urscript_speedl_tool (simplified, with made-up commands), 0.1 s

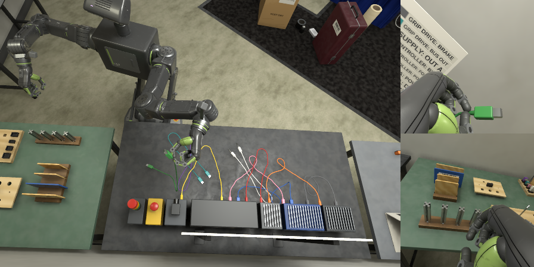R -751 1028 657, 35 92 -14, -35 -1 -94, 4, tips 17 33 106, 18 61 108, 6 44 74, -10 40 66, -21 39 59. L -55 733 219, -87 12 -47, -48 0 88, 0, tips 13 -39 106, 19 -51 108, 7 -45 63, -11 -43 56, -22 -41 51. Base. Camera 1258, 5 92 40, 100 -6 0

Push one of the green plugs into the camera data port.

right: speedl(in_tool([0.000, 0.000, 0.000, 0.00, 0.00, 0.00]), a=5)
right: rq_move(244)
right: set_thumb([0.000, 0.000, 0.000])
right: set_index([0.000, 0.000, 0.000])
right: set_middle([0.000, 0.000, 0.000])
right: set_ring([0.000, 0.000, 0.000])
right: set_little([0.000, 0.000, 0.000])
left: speedl(in_tool([-0.006, -0.005, -0.010, 0.00, 0.00, 0.00]), a=5)
left: rq_move(255)
left: set_thumb([0.000, 0.000, 0.000])
left: set_index([0.000, 0.000, 0.000])
left: set_middle([0.000, 0.000, 0.000])
left: set_ring([0.000, 0.000, 0.000])
left: set_little([0.000, 0.000, 0.000])
set_base([0.000, 0.000, 0.00])
